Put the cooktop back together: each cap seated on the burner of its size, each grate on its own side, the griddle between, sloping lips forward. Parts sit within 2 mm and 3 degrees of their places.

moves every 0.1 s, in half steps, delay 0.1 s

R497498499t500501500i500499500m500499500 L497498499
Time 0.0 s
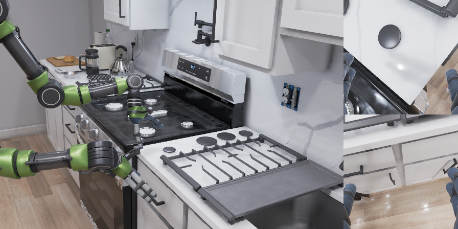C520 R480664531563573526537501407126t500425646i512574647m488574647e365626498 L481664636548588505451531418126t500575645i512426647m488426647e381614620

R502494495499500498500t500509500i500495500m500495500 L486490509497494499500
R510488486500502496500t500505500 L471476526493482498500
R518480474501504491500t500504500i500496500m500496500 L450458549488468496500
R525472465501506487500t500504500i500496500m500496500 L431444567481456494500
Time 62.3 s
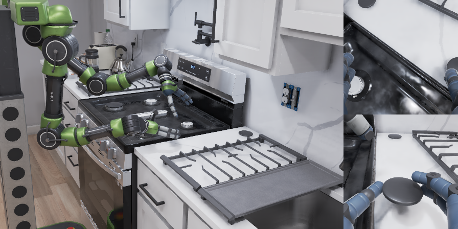C520 R508668661592530526532482407045t500468645i512524645m488536646e376664630 L516648690558581487457517411126t500575645i512426647m488426647e411630719

R532500648 L479466619493468505500
R533498650496498500500 L479466621495468504500
R533498650497498499500 L479466621494466502500
R535498649497498497500 L479464621494466502500
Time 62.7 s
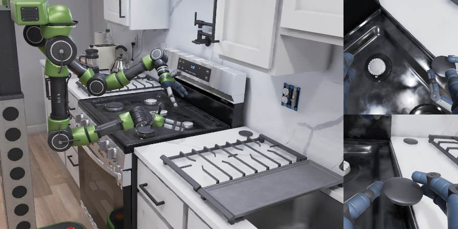C520 R514669684592530525532480407045t500468645i512524645m488536646e385665627 L513643709558582494473512404126t500575645i512426647m488426647e409634726

R535498649497498497500 L478464622493466503500
R535498649495498498500 L478466622493468505500
R534504646 L479466619493468505500
R531516640496500500500 L481468614493470505500
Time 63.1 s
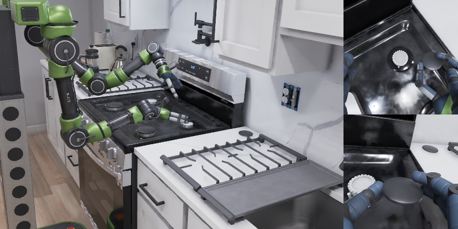C520 R520669708592529525532477408045t500468645i512524645m488536646e399665633 L510638729556583502491508401126t500575645i512426647m488426647e407635734

R526530619 L482470601494472502500
R519544589 L484476583496478501500
R512544555 L487482556498484501500
R505530526 L492488531
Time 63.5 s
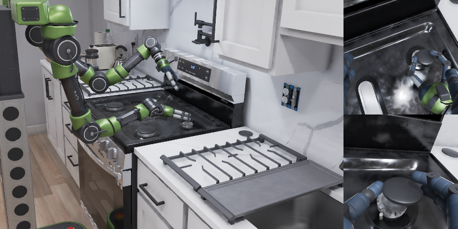C520 R524674726592530524532476408045t500468645i512524645m488536646e410662643 L508633745554584507505505400126t500575645i512426647m488426647e407634741

hold
hold
hold
hold
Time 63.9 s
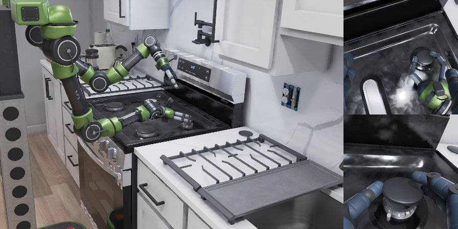C520 R525677728592530524532476408045t500468645i512524645m488536646e411662645 L508632747554584508508505400126t500575645i512426647m488426647e407634743

R498506501500498500500
R498514501
R497520499
R499520498
R499518498
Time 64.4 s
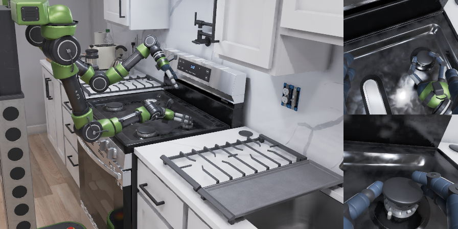C520 R525679729592530525533476409045t500468645i512524645m488536646e411662645 L508632747554584508508505400126t500575645i512426647m488426647e407634743

R497516499t500508499
R498510501
hold
hold
